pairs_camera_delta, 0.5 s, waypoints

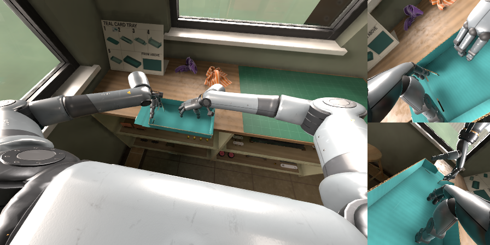R 36 -41 724, -1 49 87, -98 -19 9, 83, tips 17 -4 123, 28 95 125, 6 96 124, -17 97 121. L -160 -69 694, -7 78 62, -16 61 -78, 96, tips 17 13 122, 29 -105 124, 6 -107 125, -18 -107 121. Base. Head 10 60. Camera 1424, 0 -50 -87

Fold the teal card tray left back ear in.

R: position x=+2 y=+5 z=+6 rotation rx=-0.5 ry=+0.4 rz=-0.2 grip=-2 thumb thumb_x=+0 thumb_y=+1 thumb_z=+0 index index_x=+0 index_y=+0 index_z=+0 middle middle_x=+0 middle_y=+0 middle_z=+1 ring ring_x=+0 ring_y=+0 ring_z=+0 | L: position x=+13 y=-6 z=+4 rotation rx=-0.1 ry=+0.1 rz=+0.0 thumb thumb_x=+0 thumb_y=+0 thumb_z=+0 index index_x=+0 index_y=-2 index_z=-1 middle middle_x=+0 middle_y=+0 middle_z=+0 ring ring_x=+0 ring_y=+0 ring_z=+0 | head pan=-0.1 tilt=-0.1
